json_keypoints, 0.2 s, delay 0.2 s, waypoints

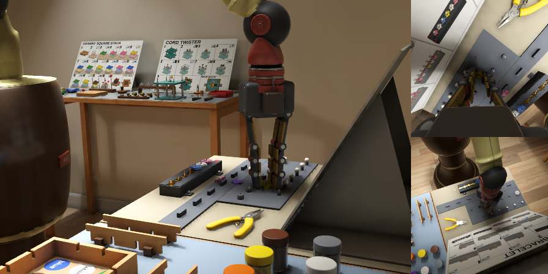R 665 -190 24, 0 0 -100, -95 -30 0, 21. Camera 636 -1063 287, -9 97 -21, 100 9 -2
{"arm": {"points": [665.2, -189.9, 144.4, 684.3, -183.8, 24.4, 645.2, -196.1, 24.5]}}

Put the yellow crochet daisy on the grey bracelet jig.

{"arm": {"points": [664.0, -189.3, 144.4, 688.5, -182.0, 24.4, 639.7, -197.1, 24.4]}}
